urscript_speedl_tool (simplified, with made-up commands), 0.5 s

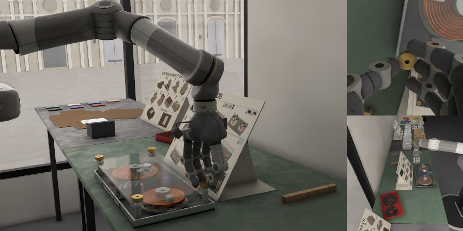R 74 357 975, 1 100 -1, -53 1 85, 19, tips 0 -19 175, 30 11 176, 0 23 178, -30 13 176. Base. Camera 1292, -1 19 98, 100 4 0

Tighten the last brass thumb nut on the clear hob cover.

speedl(in_tool([0.000, 0.000, 0.000, 0.00, 0.00, 0.00]), a=5)
rq_move(207)
set_thumb([0.000, -0.034, 0.008])
set_index([0.000, 0.011, 0.000])
set_middle([0.000, 0.035, 0.007])
set_ring([0.000, 0.011, 0.000])
set_base([0.000, 0.000, 0.000])
